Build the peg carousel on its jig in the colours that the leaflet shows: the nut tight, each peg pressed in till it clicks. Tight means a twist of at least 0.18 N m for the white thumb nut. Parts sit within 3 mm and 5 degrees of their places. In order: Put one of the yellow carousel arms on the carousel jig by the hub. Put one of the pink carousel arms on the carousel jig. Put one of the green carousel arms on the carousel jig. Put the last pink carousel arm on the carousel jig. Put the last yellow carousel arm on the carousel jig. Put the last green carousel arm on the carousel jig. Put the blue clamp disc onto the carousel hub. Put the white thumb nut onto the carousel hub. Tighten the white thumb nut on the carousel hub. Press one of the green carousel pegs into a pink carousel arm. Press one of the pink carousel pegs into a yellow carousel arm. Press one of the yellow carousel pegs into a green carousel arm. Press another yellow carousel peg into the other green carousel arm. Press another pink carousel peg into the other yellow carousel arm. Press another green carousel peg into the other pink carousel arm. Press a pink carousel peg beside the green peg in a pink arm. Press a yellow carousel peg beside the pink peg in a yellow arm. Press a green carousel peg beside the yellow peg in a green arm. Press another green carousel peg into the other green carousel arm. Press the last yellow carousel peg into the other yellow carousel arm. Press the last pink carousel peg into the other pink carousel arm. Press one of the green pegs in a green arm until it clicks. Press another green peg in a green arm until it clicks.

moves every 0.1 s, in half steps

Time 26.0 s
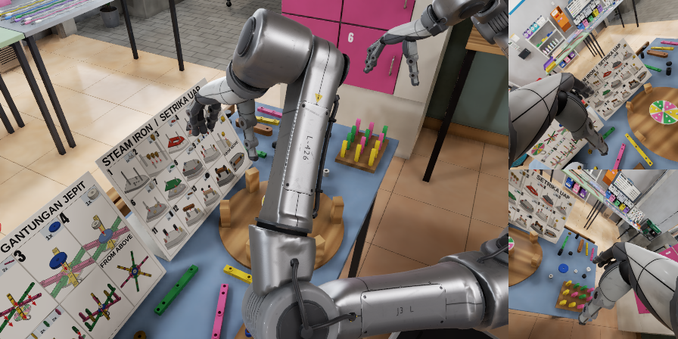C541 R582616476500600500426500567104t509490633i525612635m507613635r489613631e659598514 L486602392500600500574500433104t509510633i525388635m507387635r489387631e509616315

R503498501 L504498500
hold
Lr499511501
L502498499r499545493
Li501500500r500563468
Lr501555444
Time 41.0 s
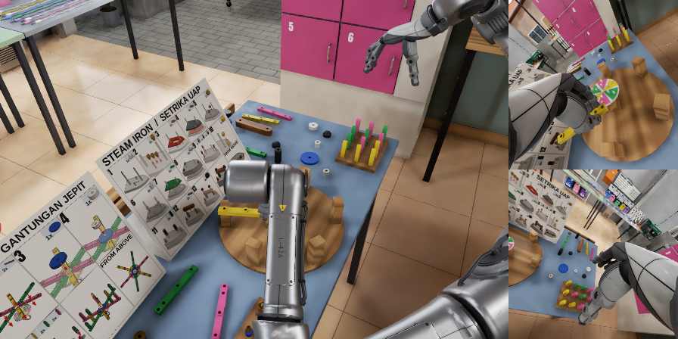C541 R582616476500600500426500567104t509490633i525612635m507613635r489613631e659598514 L503666409500600505486505401010t517461633i526434635m508435634r489453560e512653304

L501496567501482502500t502478491
L502496562503488501500t502478491
L504504549504492502500t502478491
L504514537t502478491
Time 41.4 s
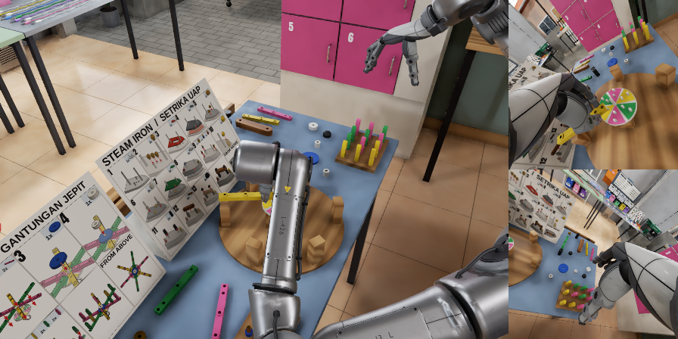C541 R581616476500600500426500567104t509490633i525612635m507613635r489613631e659598514 L502666423499600506496506400010t517461633i526434635m507435634r489453560e509655316

L503520521501500502500t502478491
L502522508t502478491
L501516502t502478491
L502508499t502478491
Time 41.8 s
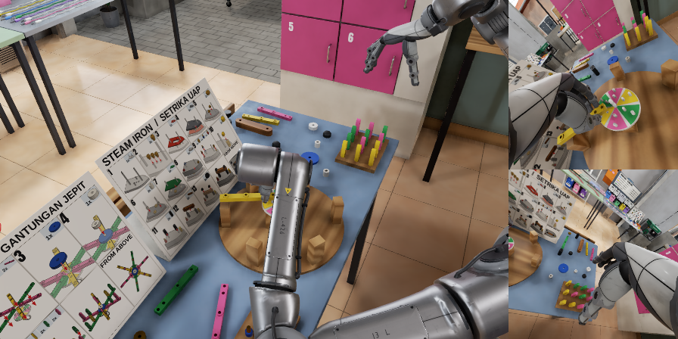C541 R582616476500600500426500567104t509490633i525612635m507613635r489613631e659598514 L502671426499600506495506400010t517461633i526434635m507435634r489453560e509658318

Lt502478491
Lt502478491
Lt502478491
Lt502478491
Lt502478491
L503500501499500498500t502478491
L501500502498502497500t502478491
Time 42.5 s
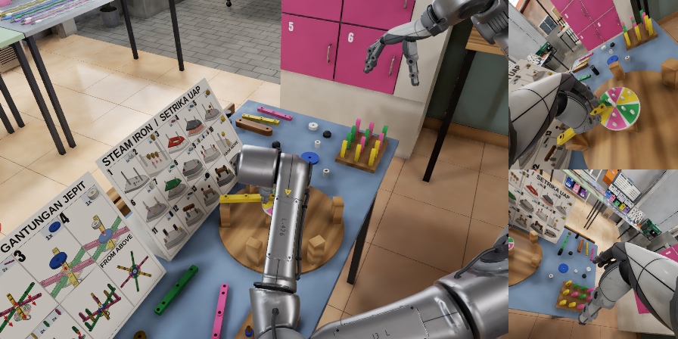C541 R582616476500600500426500567104t509490633i525612635m507613635r489613631e659598514 L502671426499600506496506400010t517461633i526434635m507435634r489453560e509658318

L501500502t502478491
L501500502t502478491
L502502499t502478491
L502502499t502478491
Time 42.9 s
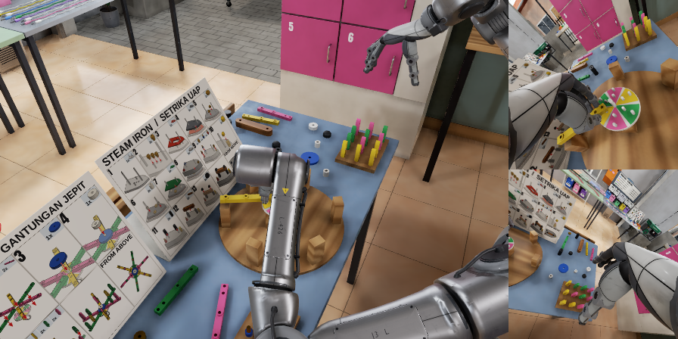C541 R582616476500600500426500567104t509490633i525612635m507613635r489613631e659598514 L502672426500600505495505400010t517461633i526434635m507435634r489453560e509658319

L502504499t502478491
L502506499t502478491
L502504499t502478491
L502504499t502478491
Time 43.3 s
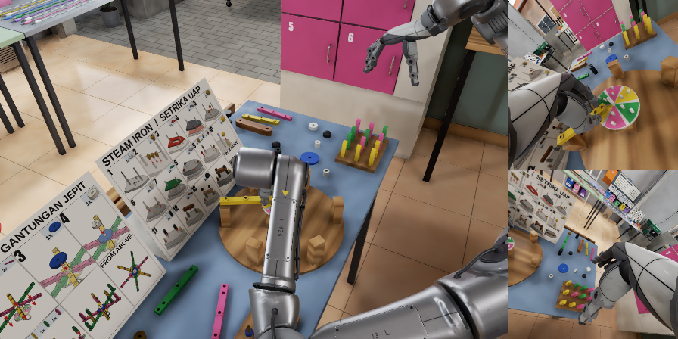C541 R582616476500600500426500567104t509490633i525612635m507613635r489613631e659598514 L502673426500600505495505400010t517461633i526434635m507435634r489453560e509659319

L502504499t502478491
L502504499t502478491
Lt502478491
L503500501t502478491
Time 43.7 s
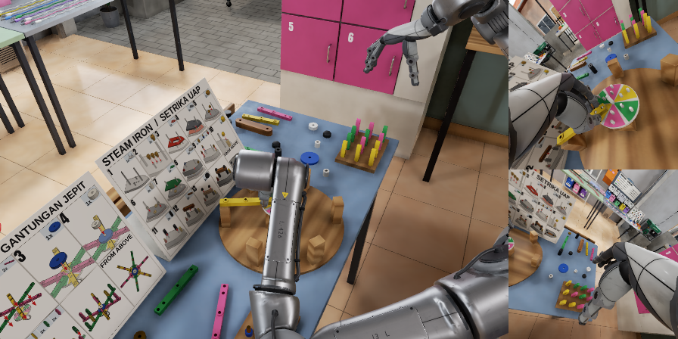C541 R582616476500600500426500567104t509490633i525612635m507613635r489613631e659598514 L502675426500600505495505400010t517461633i526434635m507435634r489453560e509660318

Lt502478491
Lt502478491
Lt502478491
Lt502478491i498509497
Lt502483494i499507498m499511495
Lt500494498i500502499m500504498
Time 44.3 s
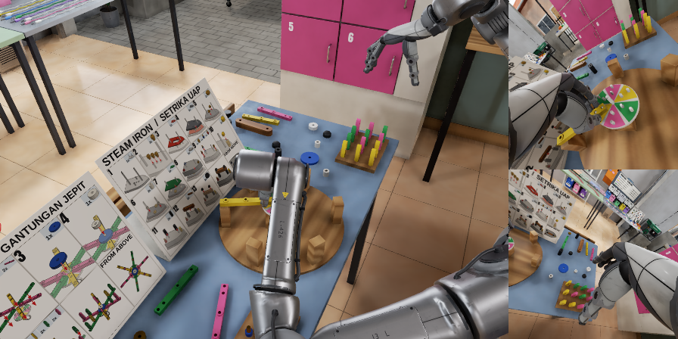C541 R582616476500600500426500567104t509490633i525612635m507613635r489613631e659598514 L502675426500600505495505400011t517461633i525434635m506435634r489453560e509660318

Lt500501500i501500500m501500500
Li500499500m500499500
Lt500501500
Li500499500m500499500
Lt500503500i500497500m500497500
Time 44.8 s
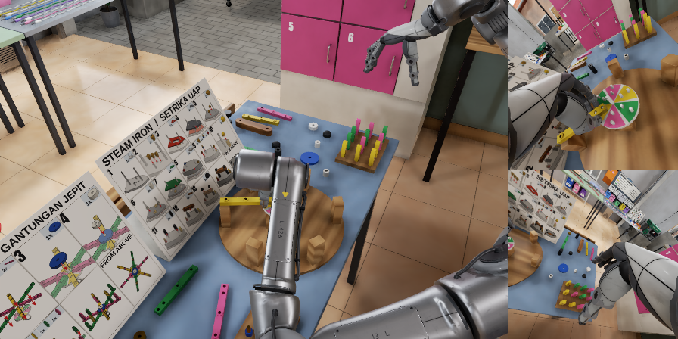C541 R582616476500600500426500567104t509490633i525612635m507613635r489613631e659598514 L502675426500600505495505400014t516463633i526432635m506433635r489453560e509660318

Lt499508501i500493500m500493500r500501503
Lt498511501m500493500r500501506
Lt498512501i500497500
Lt498511501i500499500r500501506
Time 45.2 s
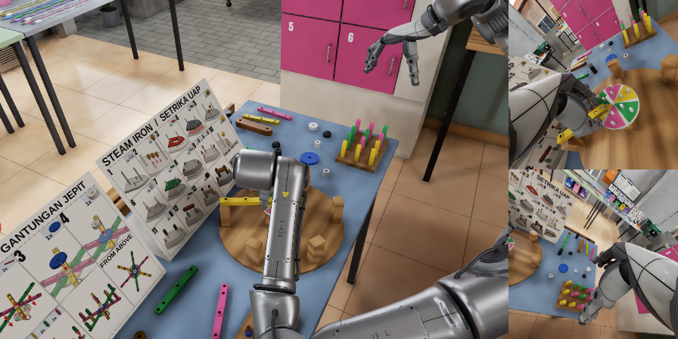C541 R582616476500600500426500567104t509490633i525612635m507613635r489613631e659598514 L502675426500600505495505400027t515469633i526426635m507427635r489454565e509660319

Lt498509501r500502505
Lt499503501r500502504
Lt500497500
Lt501495500r500500501
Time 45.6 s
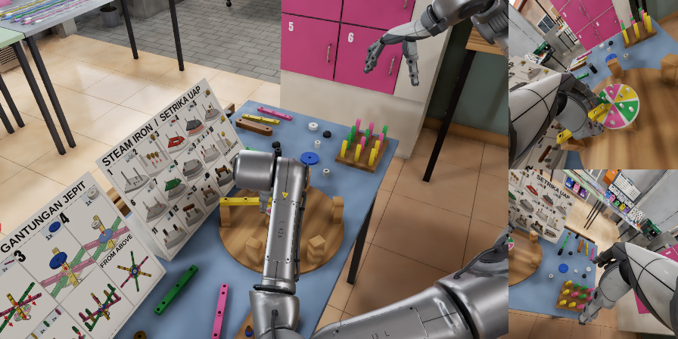C541 R582616476500600500426500567104t509490633i525612635m507613635r489613631e659598514 L502675426500600505495505400035t514477634i526425635m507426635r489457571e509660318

Lm500500501
hold
hold
L503492501
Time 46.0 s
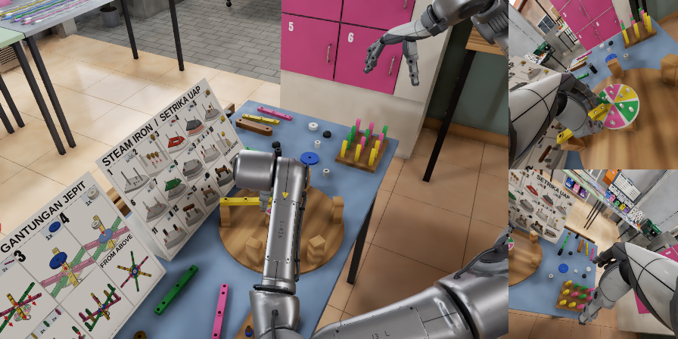C541 R582616476500600500426500567104t509490633i525612635m507613635r489613631e659598514 L502675426500600505495505400032t515473634i526425635m507425636r489456571e509660318

L504486500
L503474498
L501462497
L498450492
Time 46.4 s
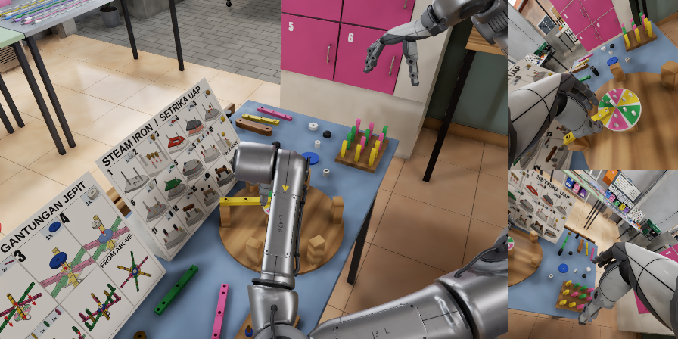C541 R582616476500600500426500567104t509490633i525612635m507613635r489613631e659598514 L502668426500600505495505400032t515473634i526425635m507425636r489456571e509657319

L496444481500498500500
L489454462500490500500
L481468446500480500500
L479482442500472500500
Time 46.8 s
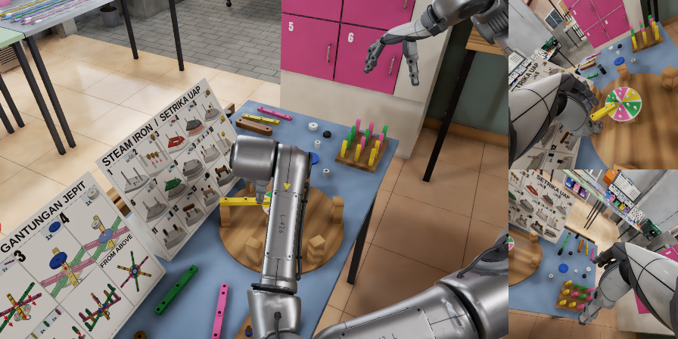C541 R582616476500600500426500567104t509490633i525612635m507613635r489613631e659598514 L498660417499600505506505400032t515473634i526425635m507425636r489456571e509651313

L481494446500468500500
L482498450500466500500
L484498454500468500500
L486498457500468500500
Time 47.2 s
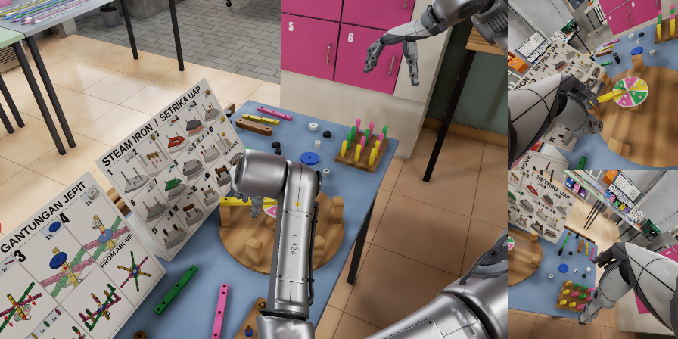C541 R582616476500600500426500567104t509490633i525612635m507613635r489613631e659598514 L494659406498600506530506405032t515473634i526425635m507425636r489456571e513648300

L487498459498466501500
L486498462498466501500
L487500463500468500500
L487500463499468498500
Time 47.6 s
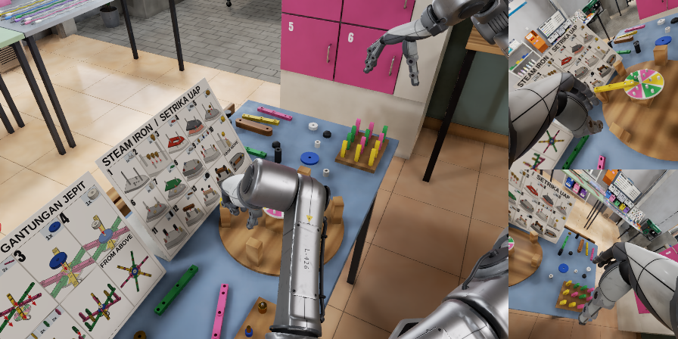C541 R582616476500600500426500567104t509490633i525612635m507613635r489613631e659598514 L491660398497600505551506414032t515473634i526425635m507425636r489456571e517645292

L487500463497468499500e509496483
L487498463498468501500
L487498463498466501500
L489498462498466501500
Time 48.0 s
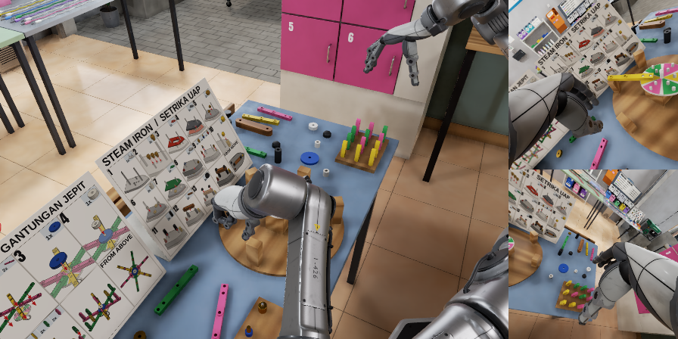C541 R581616476500600500426500567104t509490633i525612635m507613635r489613631e659598514 L487660389496600504573505432032t515473634i526425635m507425636r489456571e519643287

L489498462500468500500
L487498463500468500500
L486498462498468501500
L485500460498466501500
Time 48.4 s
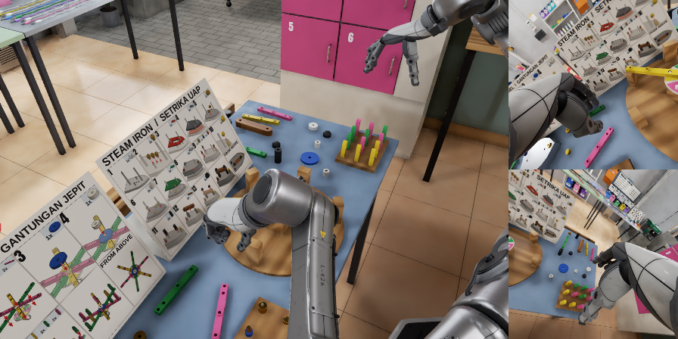C541 R581616476500600500426500567104t509490633i525612635m507613635r489613631e659598514 L483660380496600503588505453032t515473634i526425635m507425636r489456571e522640283

L484500458498466501500
L486500457498468501500
L487504454498468501500
L485518451500466500500
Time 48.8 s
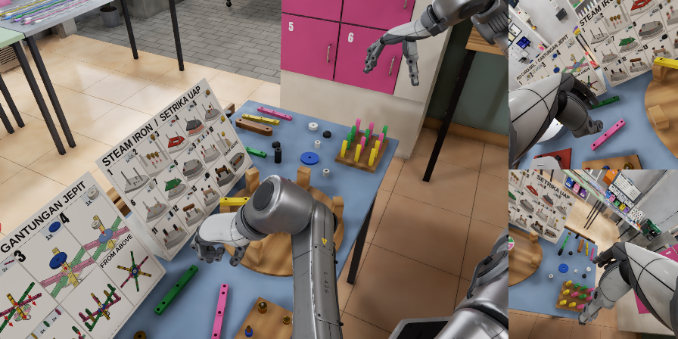C541 R582616476500600500426500567104t509490633i525612635m507613635r489613631e659598514 L479661371495600502597506477032t515473634i526425635m507425636r489456571e525637279

L486534453500468500500
L492554467498478501500
L498570485498490501500
L500572496498496501500
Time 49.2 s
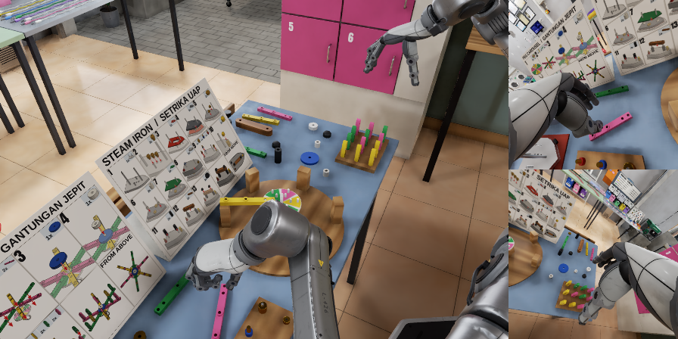C541 R581616476500600500426500567104t509490633i525612635m507613635r489613631e659598514 L477674364495600501599505490032t515473634i526425635m507426636r489456571e527642276

L502566499
L503552501
L503540501
L504526500
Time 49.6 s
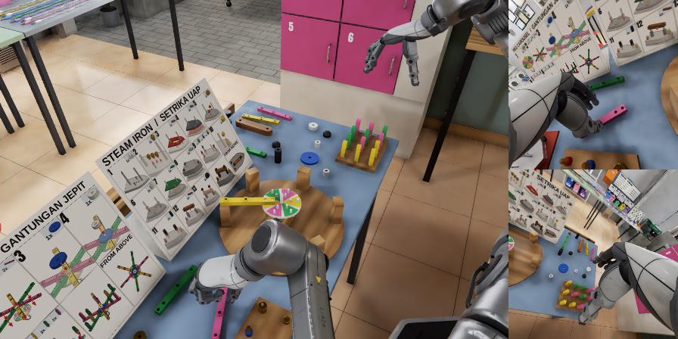C541 R581616476500600500426500567104t509490633i525612635m507613635r489613631e659598514 L477685365495600501599505491032t515473634i526425635m507426636r489456571e528649276

L504514500
hold
L502500499
hold
hold
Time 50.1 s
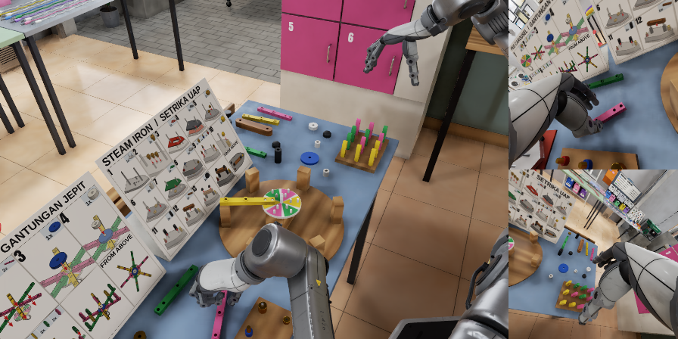C541 R581616476500600500426500567104t509490633i525612635m507613635r489613631e659598514 L477687364494600501599506491032t515473634i526425635m507426636r489456571e529651276

hold
L504500500500502500500
L504504500500504500500
L503508501500506500500
L504512500500508500500
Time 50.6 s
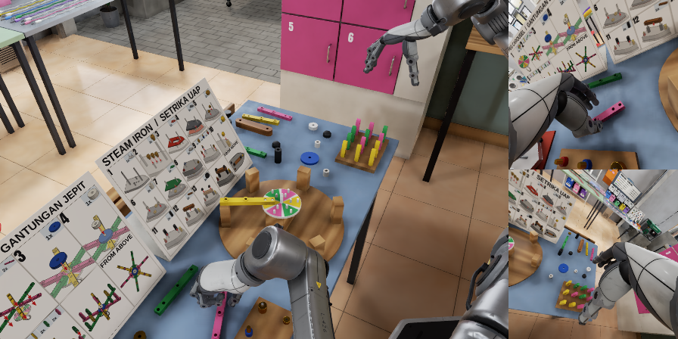C541 R582616476500600500426500567104t509490633i525612635m507613635r489613631e659598514 L477688365495600501599505488032t515473634i526425635m507426636r489456571e529651275

L504516500500508500500
L502518499500506500500
L503516501
L503512501
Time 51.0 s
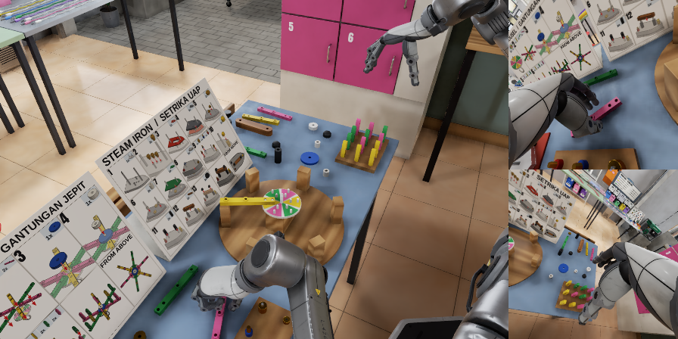C541 R581616476500600500426500567104t509490633i525612635m507613635r489613631e659598514 L477692365495600501599505484032t515473634i526425635m507426636r489456571e531653274

L503508501
L503506498
hold
hold
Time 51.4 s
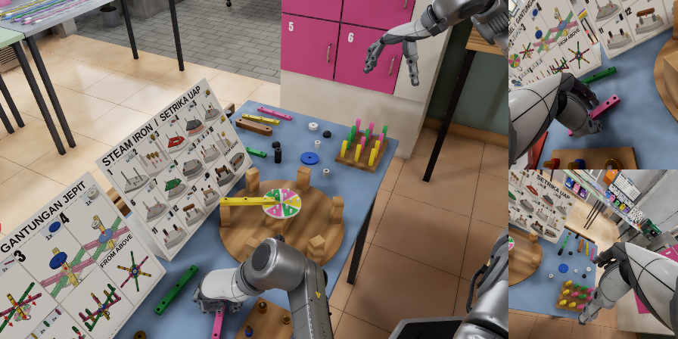C541 R582616476500600500426500567104t509490633i525612635m507613635r489613631e659598514 L477694364495600501599505484032t515473634i526425635m507426636r489456571e531654274

L503498501
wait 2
Lt500499500i500501500m500502500
Lt501496500i500504500m500506499
hold
Lt501496500i500504500m500505500
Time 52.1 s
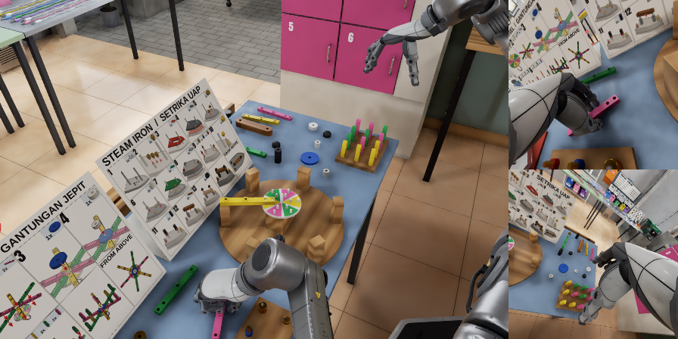C541 R581616476500600500426500567104t509490633i525612635m507613635r489613631e659598514 L477694365495600501599505484024t515470634i526429635m507431635r489456571e531654274

Lt501496500i500504500m500504500
Li500504500m500504500
Lt501497500i500504500m500505500
Lt501497500i500504500m500504500
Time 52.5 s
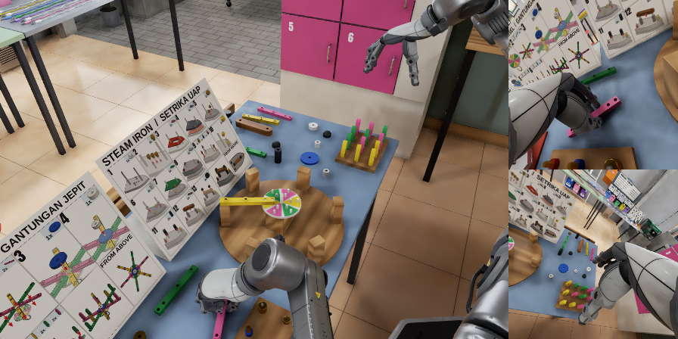C541 R581616476500600500426500567104t509490633i525612635m507613635r489613631e659598514 L477694365495600501599505484016t516466634i526434635m507436635r489456571e531654274

Lt501496500i500504500m500504500
Lt500501500i500504500m500499500
Lt500499500i499500500m500501500
Lt501488496i499504498m500506497r500500499
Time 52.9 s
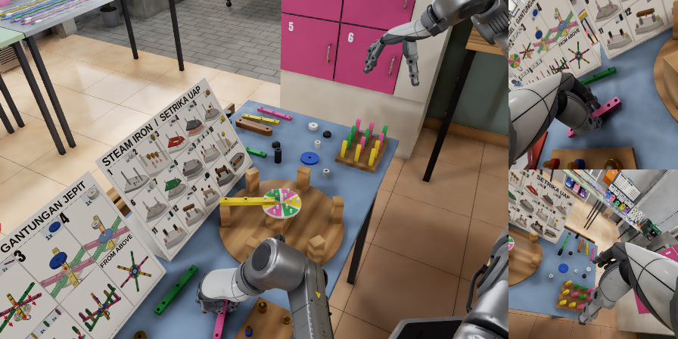C541 R582616476500600500426500567104t509490633i525612635m507613635r489613631e659598514 L477694365495600501599505484014t516467634i525436635m507436636r489456571e531654274

Lt502477492i498508496m499511495r500500497
Lt503472489i498513495m499513493
Lt503474490r500500497
Lt502474490r500500497
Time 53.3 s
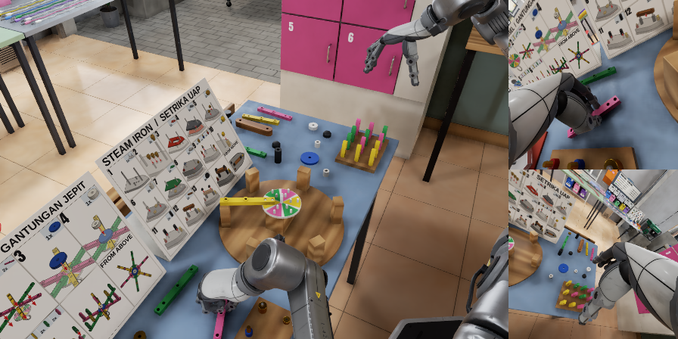C541 R581616476500600500426500567104t509490633i525612635m507613635r489613631e659598514 L477694365495600501599505484010t516464634i525436635m506438635r489456568e531654274

L503494501t502474490r500500497
L503488501t502474490r500500497
L503480501t502474490r500499497
L503474501t502474490r500499497
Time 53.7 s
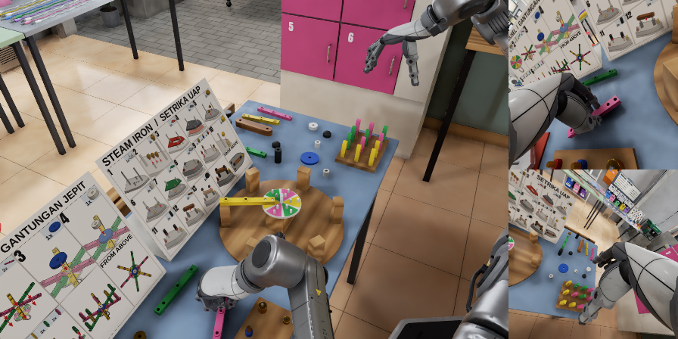C541 R581616476500600500426500567104t509490633i525612635m507613635r489613631e659598514 L477692365495600501599505484010t516463634i525436635m506438635r489456564e531653274

L502466499t502474490r500499497
L502458499t502475489
L502446499t502475489r500499498
L502438499t502475490
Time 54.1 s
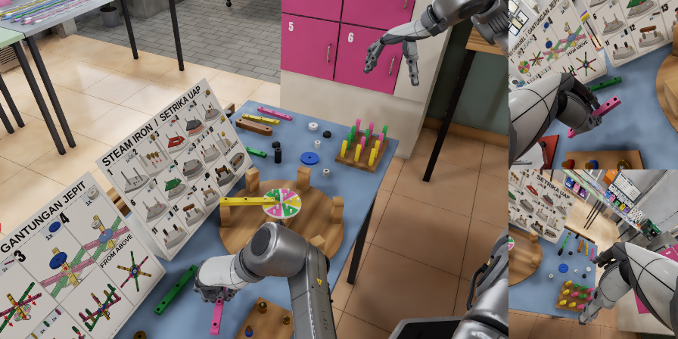C541 R581616476500600500426500567104t509490633i525612635m507613635r489613631e659598514 L477684365495600501599505484010t516463633i525436635m506437635r489455561e530648274

L502432499500502500500t501475490r500498499
L504430500500506500500t501475490
L508432509500510500500t501475490
L514438524500514500500t501475490
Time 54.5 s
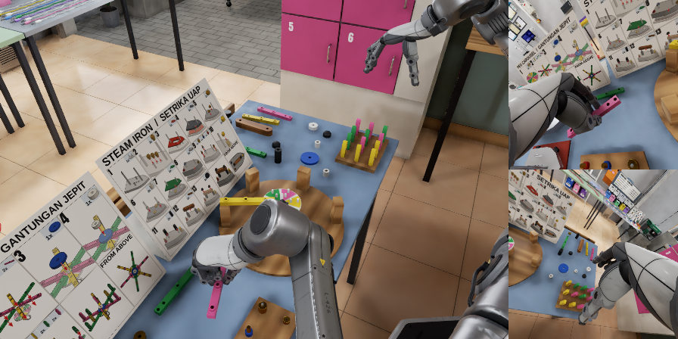C541 R582616476500600500426500567104t509490633i525612635m507613635r489613631e659598514 L478668366495600501597505478010t516463633i525436635m506438635r489453560e529639274

L525456541500516500500t501475490
L535474554500516500500t501475490
L538488559500518500500t501475490
L539496561500518500500t501475490
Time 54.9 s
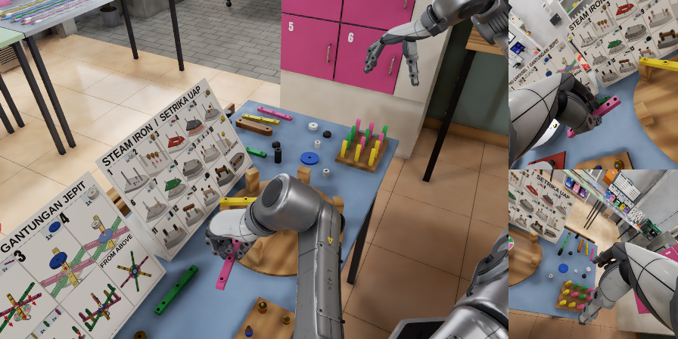C541 R581616476500600500426500567104t509490633i525612635m507613635r489613631e659598514 L485663378495600501594505466010t516463633i525436635m506438635r489453560e523638281

L536498560500518500500t501475490
L536498560502518499500t501475490
L538500559502518499500t501475490
L538500559502518499500t501475490
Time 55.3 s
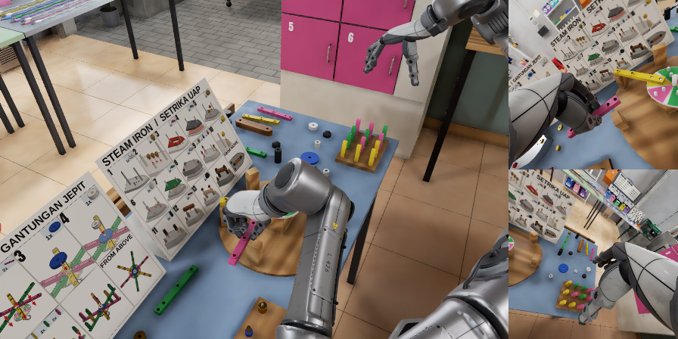C541 R581616476500600500426500567104t509490633i525612635m507613635r489613631e659598514 L493663391496600502588505453010t516463633i525436635m506438635r489453560e517643292

L537498562502514499500t500475490
L537498562500512500500t500475490
L536500556501508502500t500475490
L533504550503504501500t500475490
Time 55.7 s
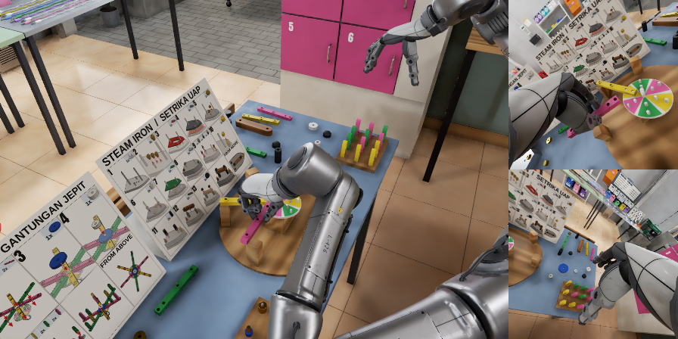C541 R581616476500600500426500567104t509490633i525612635m507613635r489613631e659598514 L500664405495600503584505447010t516463633i525436635m506438635r489453560e511648306

L527510542502502499500t500475490
L521518532t500475490m500512494
L510522517t500475490
L504522507t500475490
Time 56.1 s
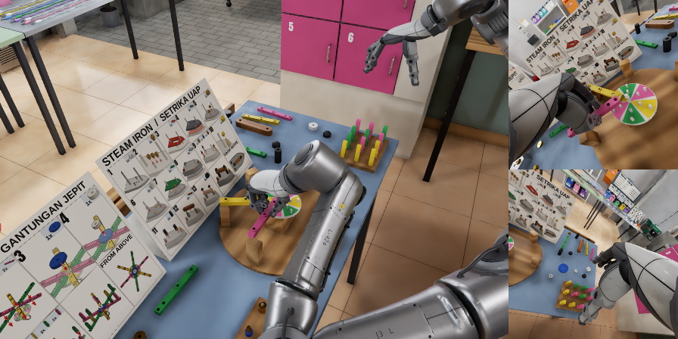C541 R582616476500600500426500567104t509490633i525612635m507613635r489613631e659598514 L503668411496600503584505446010t516463633i525437635m508437635r489453560e509652314

L503514501t500475490
L503508498t500475490
Lt500475490
Lt500475490
L502498499t500475490
Lt500475490
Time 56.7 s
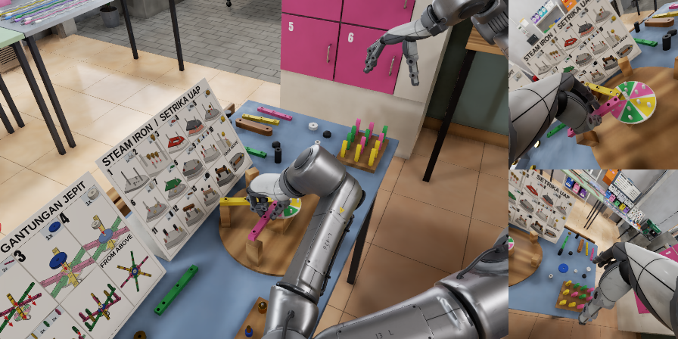C541 R582616476500600500426500567104t509490633i525612635m507613635r489613631e659598514 L503670410496600503584505446010t516463633i525437635m508437635r489453560e509654313

Lt500475490
Lt500475490
L502500499501500502500t500475490
L502502499502498503500t500475490
L503504498t500475490
L503504498501498502500t500475490
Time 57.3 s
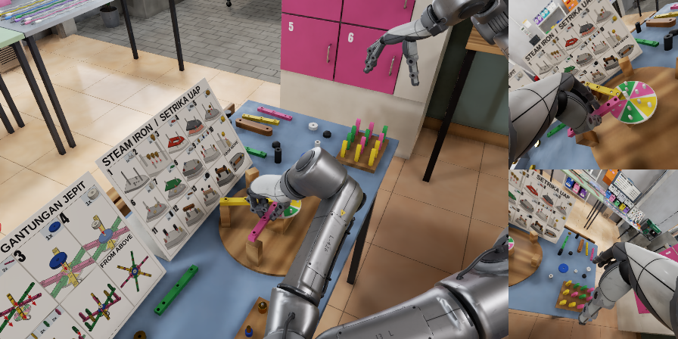C541 R582616476500600500426500567104t509490633i525612635m507613635r489613631e659598514 L503671410495600504585507447010t516463633i525437635m508437635r489453560e509654313

L502504499t500475490
L502504499t500475490
L501504502t500475490m498513494
L501504502t500475490
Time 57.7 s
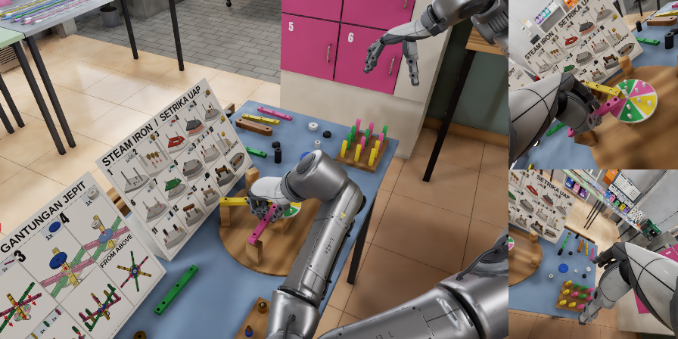C541 R582616476500600500426500567104t509490633i525612635m507613635r489613631e659598514 L503672410494600504585507448010t516463633i525437635m508437635r489453560e510655313

L503504501t500475490
L502504499t500475490
L502504499t500475490
L503504498t499475490
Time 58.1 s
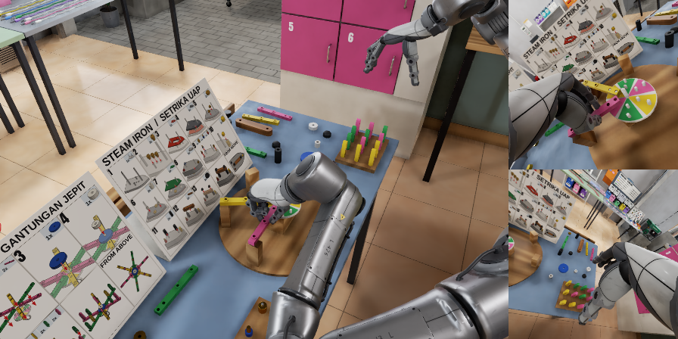C541 R582616476500600500426500567104t509490633i525612635m507613635r489613631e659598514 L503673410494600504585507447010t516463633i525437635m507437635r489453560e510656312

L503504498t499475490
L502504499t499475490
Lt499475490
Lt499475490
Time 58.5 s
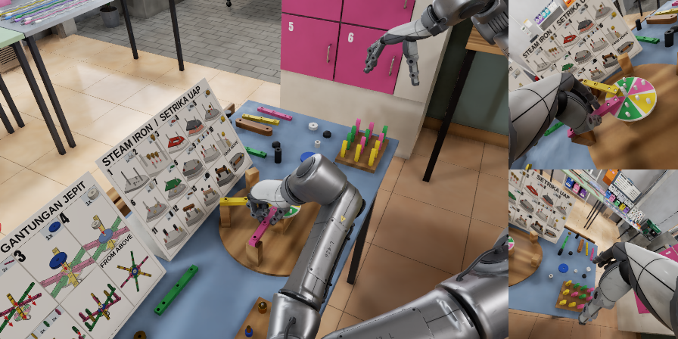C541 R582616476500600500426500567104t509490633i525612635m507613635r489613631e659598514 L503674410494600504585507448010t516464633i525436635m507437635r489453560e510657312

Lt499475490
Lt499475490
Lt499475490
Lt499487496i499506498m500506497
Lt500501500i500501500m500501500
Li500499500m500499500
hold
Lt500500499i500499500m500499500
Li500499500m500499500
Lt499504500i500495500m500495500
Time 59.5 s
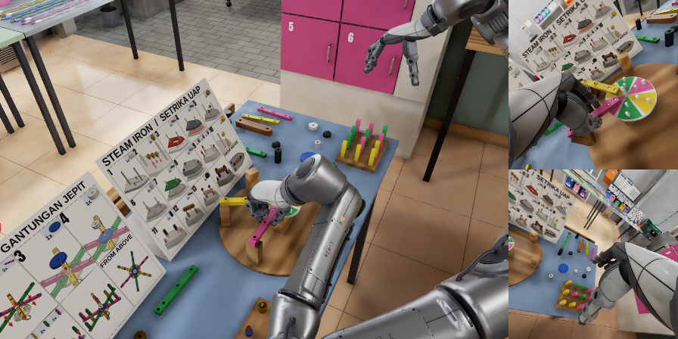C541 R582616476500600500426500567104t509490633i525612635m507613635r489613631e659598514 L503675410494600504585507448015t516466633i526434635m507435635r489453560e510657312

Lt498509501i500491500m500489500r500502505
L503498501m500491500
Lt499504500r500501506
Lr500501506
